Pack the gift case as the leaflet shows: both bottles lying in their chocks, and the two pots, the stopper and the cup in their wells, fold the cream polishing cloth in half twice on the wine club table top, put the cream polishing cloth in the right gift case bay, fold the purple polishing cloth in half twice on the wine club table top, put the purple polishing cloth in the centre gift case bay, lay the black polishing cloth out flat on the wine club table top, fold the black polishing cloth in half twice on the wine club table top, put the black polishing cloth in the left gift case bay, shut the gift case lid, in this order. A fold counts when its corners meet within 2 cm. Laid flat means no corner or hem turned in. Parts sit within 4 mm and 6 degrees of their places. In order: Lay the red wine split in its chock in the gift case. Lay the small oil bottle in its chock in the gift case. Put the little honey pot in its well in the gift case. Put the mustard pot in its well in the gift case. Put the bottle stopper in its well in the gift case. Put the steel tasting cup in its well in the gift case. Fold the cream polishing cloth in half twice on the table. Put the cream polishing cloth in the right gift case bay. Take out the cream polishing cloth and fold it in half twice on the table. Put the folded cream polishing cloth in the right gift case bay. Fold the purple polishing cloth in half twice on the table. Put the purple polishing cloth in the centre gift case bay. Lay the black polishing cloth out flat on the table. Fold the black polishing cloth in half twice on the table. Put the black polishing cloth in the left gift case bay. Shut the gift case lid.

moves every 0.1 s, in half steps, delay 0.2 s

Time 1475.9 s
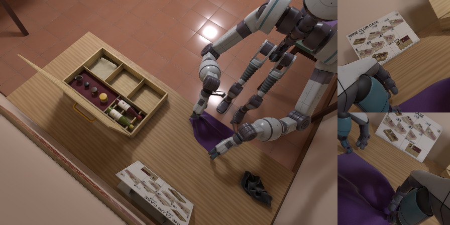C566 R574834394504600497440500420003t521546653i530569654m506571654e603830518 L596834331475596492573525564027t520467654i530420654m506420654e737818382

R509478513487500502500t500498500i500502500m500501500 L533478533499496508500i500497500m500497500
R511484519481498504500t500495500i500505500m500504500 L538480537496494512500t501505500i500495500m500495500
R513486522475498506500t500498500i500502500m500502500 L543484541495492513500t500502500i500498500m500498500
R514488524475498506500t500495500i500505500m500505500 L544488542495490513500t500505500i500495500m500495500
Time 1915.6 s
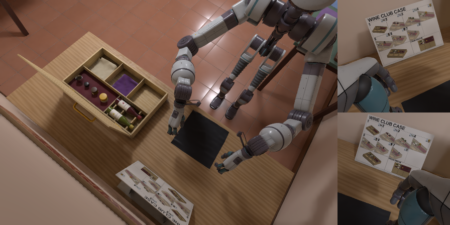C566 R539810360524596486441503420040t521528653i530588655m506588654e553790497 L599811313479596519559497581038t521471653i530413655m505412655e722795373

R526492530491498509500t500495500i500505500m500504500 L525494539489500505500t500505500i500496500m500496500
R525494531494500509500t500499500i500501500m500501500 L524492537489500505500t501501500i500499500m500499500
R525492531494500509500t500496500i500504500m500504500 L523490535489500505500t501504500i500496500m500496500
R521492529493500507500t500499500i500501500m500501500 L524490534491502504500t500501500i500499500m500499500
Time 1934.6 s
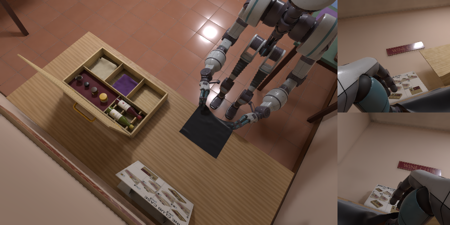C566 R585840416486543411472412462035t521531653i530586655m506586655e652842573 L636840378418542461528588538035t521469653i530414655m506415654e773842482

R500504503t500502500i500498500m500498500 L500502503t500498500i500504500m500504500
R500504503t500505500i500495500m500495500 L501504502t499499501
R502504503 L501504502t500497500i500504500m500504500
R502504503t500504500i500495500m500495500 L502504503i500504500m500504500
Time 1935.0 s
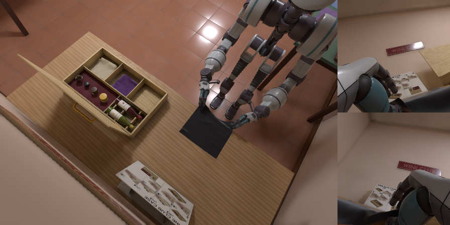C566 R585841417486543411472412462028t522535653i530583654m506584654e653842573 L636840379418542461527588538027t522465653i530418654m506418654e772842483

R501504502t500504500i500495500m500495500 L502502503t500497500i500504500m500504500
R501504502t500504500i500495500m500495500 L502504503t500497500i500504500m500504500
R501504502t500504500i500495500m500495500 L501504502t500497500i500504500m500504500
R502504503t500502499i500498499m500499499 L501506502t500497500i500504500m500504500
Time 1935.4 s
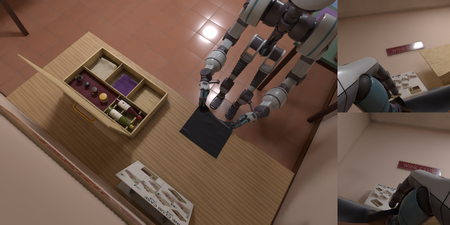C566 R585841417486543411472412462018t522539653i530577655m506578655e654842573 L636841380418542461527588538019t522462653i530423654m506422654e772842484

R502504503t500506498i500495498m500498499 L500504503t500497500i500504500m500505500
R503506500t501510497i500493498m500497499 L501504504t500497500i500505500m500505500
R501506502t501511497m500496499 L501504502t500497500i500505500m500505500
R501504502 L501506502t499497500i500505500m500505500
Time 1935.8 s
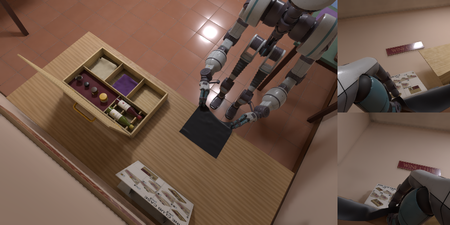C566 R586842418486543411472412462008t522544652i530571653m506574654e656842573 L636842380418542461527588538011t522459653i530428654m506428654e772842485

Lt499496500i500505500m500505500
Ri499497499 Li500505500m500505500
Rm500499500 Lt500496500i500505500m500505500
Ri500496499 Lt500496500i500506499m500505500
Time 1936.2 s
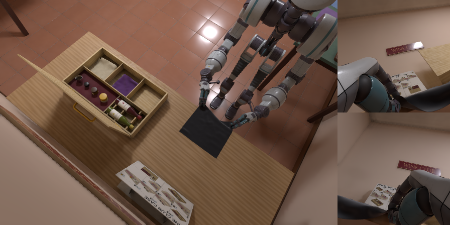C566 R586843418486543411472412462000t522550651i530569653m506571653e657842573 L637843381418542461528588538001t521455653i530433655m506434654e772842486

Lt500495500
Rt501504499 Lt500496500i500504499
Rm500499500 Lt501493498i500505498
Lt501489496i500509497m500504498
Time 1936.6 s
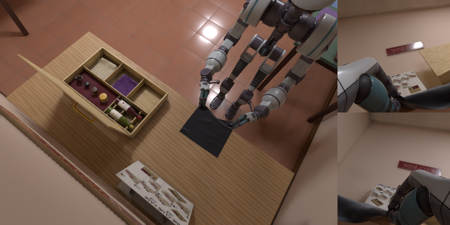C566 R586843418486543411472412462000t522551651i530568654m506570653e657842573 L637843381418542461528588538000t521454654i530436655m506438655e772842486

Ri499495498 Lt501485495i499511496m500505497
hold
Rt501504499
hold
hold
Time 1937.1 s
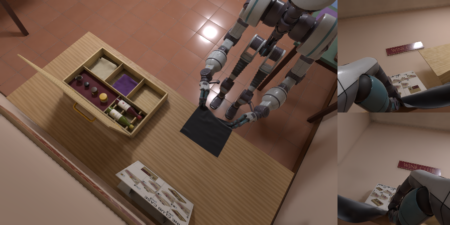C566 R586843418486543411472412462000t522551651i530568654m506569653e656842573 L637843381418542461528588538000t520452653i530437655m506440654e772842486

hold
Rt501504499
hold
hold
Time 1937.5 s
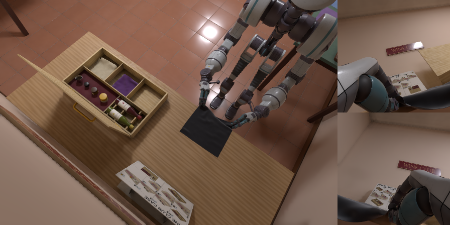C566 R586843418486543411472412462000t522551651i530569654m506569653e656842573 L637843381418542461528588538000t518452653i529439655m505439654e772842486

Rm500499500
hold
hold
hold
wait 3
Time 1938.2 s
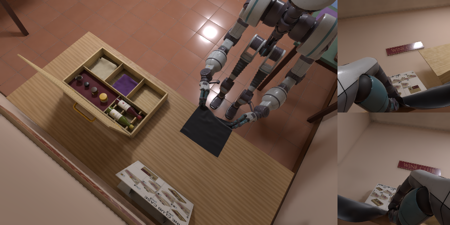C566 R586843418486543411472412462000t521551651i530569654m506569653e656842573 L637843381418542461527588538000t518452653i529440654m505439654e772842486

hold
R499494498503500498500 L500492497504502495500
R497484495508500494500 L499484496507502493500m501505498
R494474492511500492500 L499476491510500490500
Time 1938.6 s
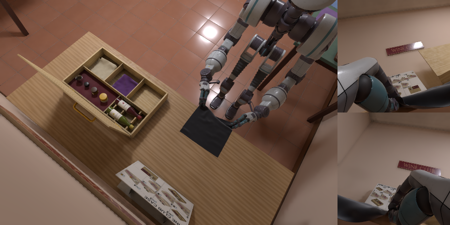C566 R586843418486543411472412462000t521551651i530569654m506569653e656842573 L637843381418542461527588538000t518452653i529440654m505439654e772842486

R493468493513500491500 L495472493515500490500
R493466493515500490500t501504499 L497468492516500488500
R494470495515500490500 L497470492516500488500
R494472495516500488500e330432523 L496472491516500488500
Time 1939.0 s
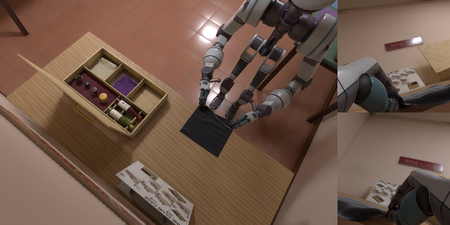C566 R585839417489550414467416456000t521552651i530569654m506569653e636838581 L636839380421550464533584544000t518452653i529440654m506439655e783839471

R494472492518500487500i500494498 L495472489516500488500e544448368
R493472490520498486500 L495472486517500486500e535440362
R490474490520498486500 L494472485518500484500e524440368
R489472488521500485500t501505499 L492470486521502485500
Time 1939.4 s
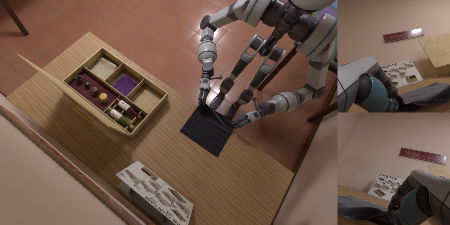C566 R584833415493560420460425447000t521552651i530569654m506569653e601825587 L635833378426560471539575553000t518452653i529440654m506439655e793830447

R489472488521500485500 L492472486521502485500
R489472488520498486500 L493470483518500484500
R491474487520498486500i500493498m500499500 L491474484518500484500
R488476484521500485500 L490472483521502485500
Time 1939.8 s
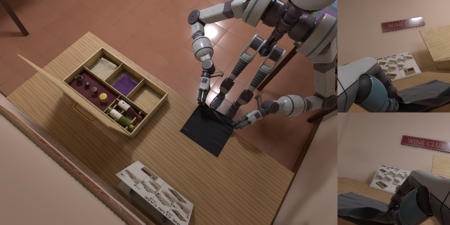C566 R582828413500571429453438438000t521552651i530569654m506569653e575810582 L634828375432571480546562563000t518452653i529440654m506439655e796818422

R487478482521500485500 L489476481521502485500
R486480480523500484500t501506498m500499500 L489480478523500484500
R485482479523498484500i499493498 L488484476522500482500
R485482479523498484500 L487484475522500482500
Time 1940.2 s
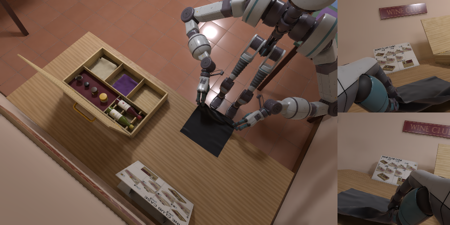C566 R580824411508580440447452430000t522552651i530569654m506568653e561800574 L633823372440580490552548570000t518452653i529440654m506439655e793809405

R483484480521500485500e459462453 L485486476521500485500e467462440
R483486480521500485500i500492497e465466454 L487484478521500485500e465464447
R482486478522500482500m500499499 L487486478522502482500
R482488478522500482500 L485488479523502484500
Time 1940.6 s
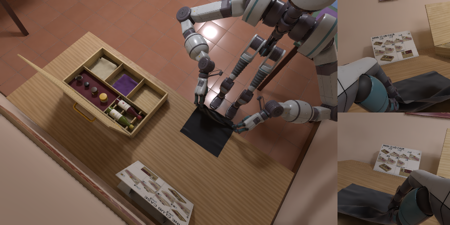C566 R578821407517587453443470424000t521552651i530569655m506567653e552792564 L630821368450586503557530577000t518452653i529440654m506439655e787802393

R481492477521500485500m500499500 L484492477521500485500
R481496477520500486500 L483494476520500486500
R484496477520500486500 L484496474518500484500
R485498479520500486500 L485498476520500483500
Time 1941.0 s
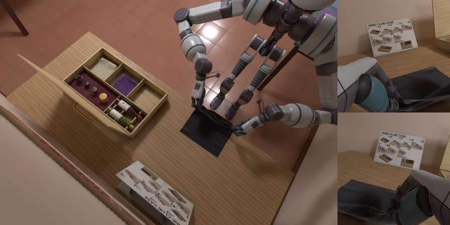C566 R575819403528590466440488420000t522552651i530568654m506567653e547787554 L628819364460590517559511580000t518452653i529440654m506439655e779797384

R482498478520500486500 L485498476518500484500
R482500478521500485500 L484500477520500486500
R482502478520500486500 L484502477520500486500
R485504479520500486500 L487502478520500486500
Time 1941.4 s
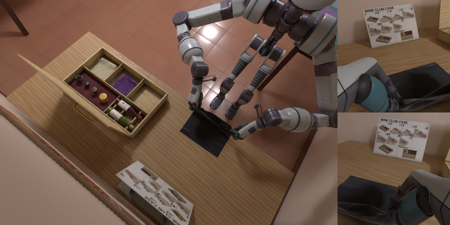C566 R572819399537590479440506420000t522552651i530568654m506567653e544786545 L625819360470591529560494580000t518452653i529440654m506439655e770794378

R486506480518500487500 L487502478517500486500
R488506479518500487500 L488506479517500486500
R486508480516500488500e496492453 L486510480515500487500
R485508479516500488500 L485510479516500488500
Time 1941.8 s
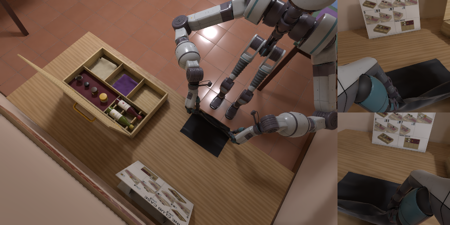C566 R569819395547588491442523422000t522552651i530568654m506567653e543785534 L622819356479588542558477578000t518452653i529439654m506441654e761792374

R485510479516500488500 L485510479516500488500
R488512479516500488500 L486510480515500487500
R486512480516500488500 L484512482515500487500
R484512482516500488500 L484512482515498487500
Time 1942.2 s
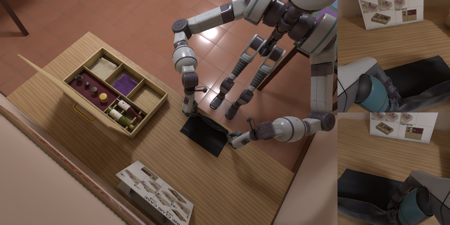C566 R566821391554584502445537425000t522552651i530568654m506567653e543784525 L620821352486584553556463574000t518452653i529439654m506442653e752791372

R483512483516500488500 L486516480515498487500
R484514482516500488500 L488518479515500487500
R483518480517500490500 L485518479516500488500
R484520477517500490500 L485518479516500488500
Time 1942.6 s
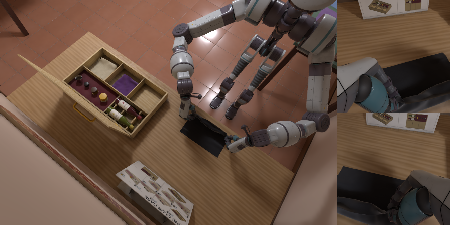C566 R564824388562578511449550431000t522552651i530568654m506567653e544784515 L617824349494578562551449570000t518452653i529439654m506442653e742790370

R485520479516500488500 L484520482515500487500
R487516482513500491500 L487516482512500489500
R490510490510500493500 L489510488508500494500
R495504496 L497504495505500497500
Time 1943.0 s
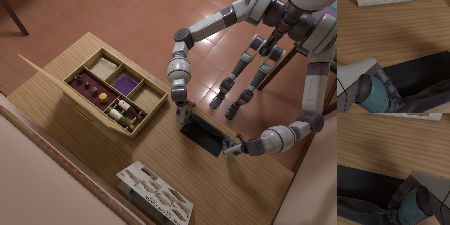C566 R561827384568570520454563438000t522552651i530568654m506567653e547784505 L615827345500570571546437562000t518452653i529439654m506442653e731789369

R499500498
hold
L500500500
hold
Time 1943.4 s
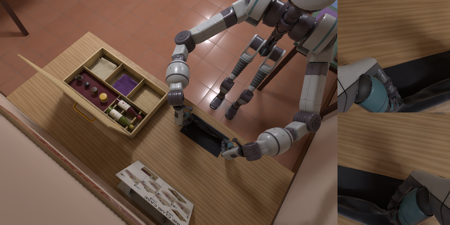C566 R560828383570567523456567440000t522552651i530568654m506567653e548783500 L613828344503567574544433559000t518452653i529439654m506442653e727788369

hold
hold
R498502501
hold
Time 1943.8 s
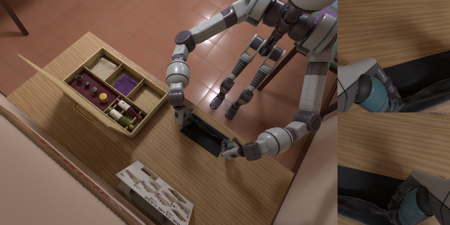C566 R560828383570567523456567440000t522552651i530568654m506567653e548783500 L613829344503567574544433559000t518452653i529439654m506442653e727788369

hold
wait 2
R499498498500502497500 L499500496503496500500
R497498495500506493500 L500500493507492503500
R494500495501510487500 L497500490511490505500
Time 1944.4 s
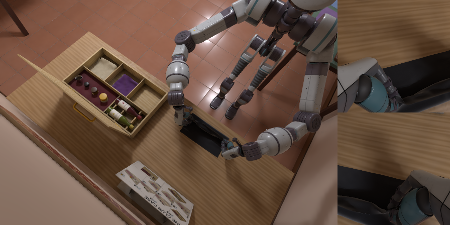C566 R559829383570567523456567440000t522552651i530568654m506567653e548783500 L613828344503567574544433559000t518452653i529439654m506442653e727788369

R494502495500512483500 L497502490513488505500
R493502493500512483500 L496502488516486506500e501502502
R493502493501512484500 L496502491515488504500
R493504493502512486500 L497502490514488502500
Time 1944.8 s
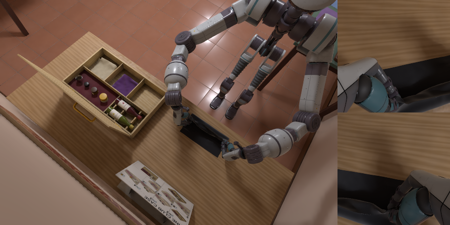C566 R559828382577561519458570443000t522552651i530568654m506567653e548785500 L613828342496562578542430558000t518452653i529439654m506442653e727789369

R494506495504510488500 L497506492513490501500
R494506495504510488500 L497506492513490501500
R494502495502510489500 L495504493511490502500
R495506496501508492500 L498504497510492500500
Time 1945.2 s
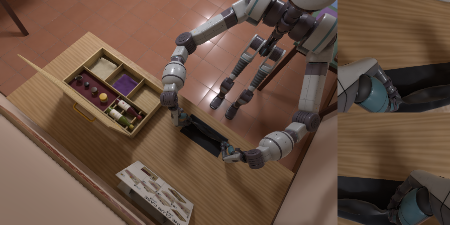C566 R558829380584553513461575447000t522552651i530568654m506567653e550786499 L612829340488553584539425553000t518452653i529439654m506442653e726790370

R496504498501506494500 L499504498507496500500
L500502497503498500500
hold
hold
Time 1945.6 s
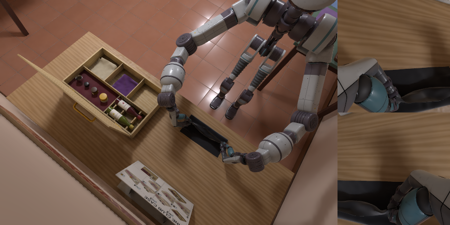C566 R557829379588547509463579451000t522552651i530568654m506567653e551787499 L611829340483547587536421550000t518452653i529439654m506442653e725790370

hold
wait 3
R501498502
hold
hold
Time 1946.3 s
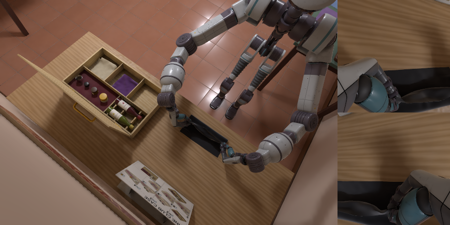C566 R557829379588547509463579451000t522552651i530568654m506567653e551787499 L611829339483547587537421550000t518452653i529439654m506442653e725791371

hold
R499502498500500497500
R497502500 L502502499502500499500
R496502498502500499500 L500502497
R494502499502500499500 L502502496502500499500
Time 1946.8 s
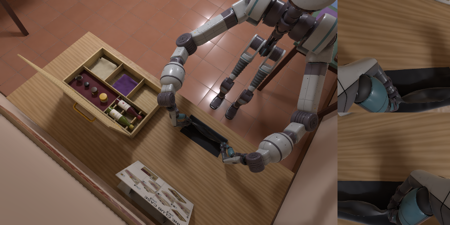C566 R557829379588546509463579451000t522552651i530568654m506567653e551787499 L611829339483547586537422550000t518452653i529439654m506442653e725791371

R497504500 L502502496502500499500
R496504501502500499500 L502504496503500498500
R497502500503500498500 L502504496
R494502499 L502504496503500500500
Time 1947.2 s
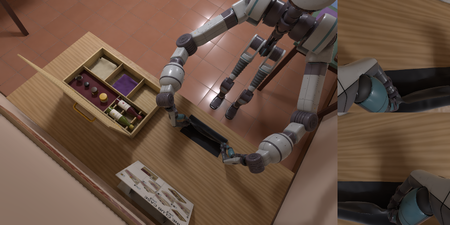C566 R556830379589545509464580452000t522552651i530568654m506567653e551787498 L611830339483546587536421549000t518452653i529439654m506442653e725790370

L502504496503498500500
R497502500 L500502497502498499500
hold
hold
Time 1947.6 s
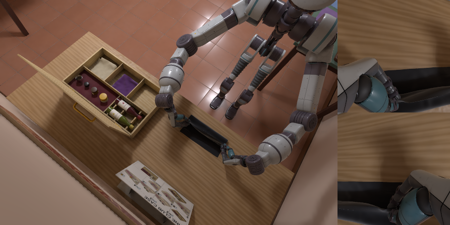C566 R555830379589544510465581453000t522552651i530568654m506567653e551787496 L612831338483544588535419547000t518451653i529439654m506442653e723790370

hold
hold
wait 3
R498502497502498499500 L498502497499502498500
R494502492503496500500 L493504493499506498500
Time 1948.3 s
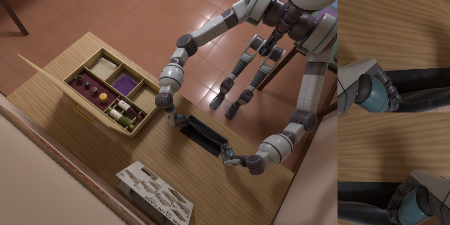C566 R555830379589544510465581453000t522552651i530568654m506567653e551787496 L612830338483544588535419548000t517451653i529439654m506442653e724790370

R494504487502494503500 L487506489498508497500
R491508487503492505500 L486508488497508495500
R491508487503492505500 L486508488497508495500
R491506484503492505500 L486506488497508495500
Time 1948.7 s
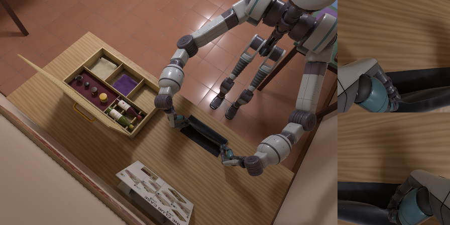C566 R554831378589545512466581453000t522552651i530568654m506567653e552786493 L611831337486545588535419547000t517451653i529439654m506442653e720788370

R492506486505492507500 L487506489497508495500
R492506486505490507500 L489506488494508495500
R492508489503490508500 L489508488494510495500
R492508489502490506500 L490510490495510493500
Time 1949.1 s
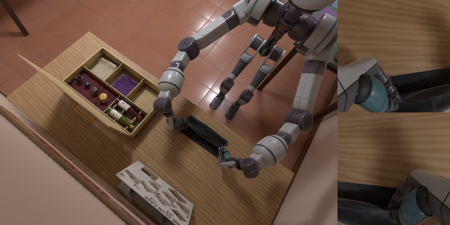C566 R552832375586547519466582453000t522552651i530568654m506567653e553782486 L608833334493547588535419547000t517451653i529439654m506442653e712785369

R492510489505490507500 L487506492497508495500
R492508489505492507500 L489506491495508496500
R495504489503494505500 L493506493495508496500
R497504495502496503500 L497504495
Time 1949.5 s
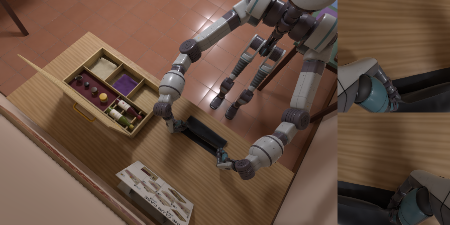C566 R550834373583550526466581453000t522552651i530568654m506567653e556779479 L606835332500550587535419547000t517451653i529439654m506442653e705781369

L499502498499502498500
hold
hold
hold
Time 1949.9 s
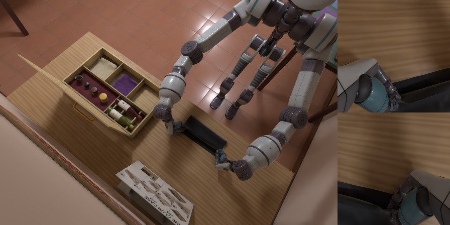C566 R549835372581551530466582453000t522552651i530568654m506567653e557777474 L605836331504551586535419547000t517451653i529439654m506442653e701779369

R501498502i499493498 L501496502i500508497m500501499
R502494503t501502499i499496498m500501500 L502494503t505491498i500504498m500499500
R502492503t500494501i500503500m500506501 L502492503t504499500i500494501m500493501
R501492502t500489502i500508500m500509501 L501494502t504506500i500490500m500491500
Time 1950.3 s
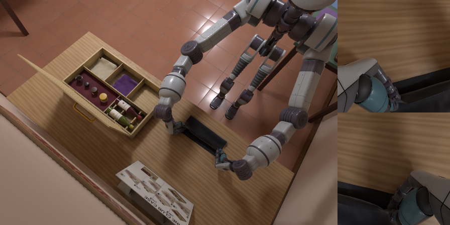C566 R550835372581551530465581453000t521552651i530568655m506567653e557777475 L605835331504552586535419547000t518450653i530439654m506441653e701779369

Rt500488502i500509500m500508501 L500496500t504511500i500482501m500491499
R498498501t500492501i500506500 Lt503513500i500486499m500486501
R494498499t500497500 L501498494t501508500i500492499m500490501
R489498495 L499498488t500502500i500501499
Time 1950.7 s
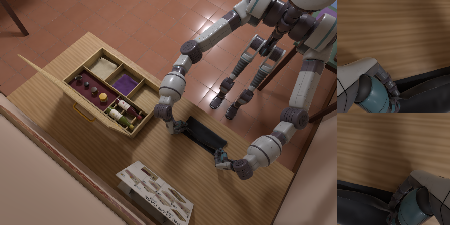C566 R550834372581551530465581453014t521541653i530576654m506575654e556777476 L606834331504552585535419547008t521456653i530425655m506432653e702779369

R484498492 L497498482i500503500m500499500
R481500491500498500500 L496498481
R479500491 L497498478
R476498490 L495498476
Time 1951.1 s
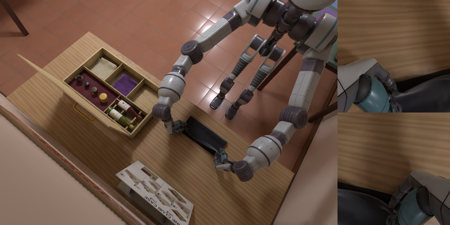C566 R547833371581551530466581453016t521540653i530577654m506576654e557776474 L605834329504551586535419547018t522461653i530423654m506424654e700777369

R476494490 L495496476
R479494491 L497494478
R480488489 L497488478
R481482491 L497480478
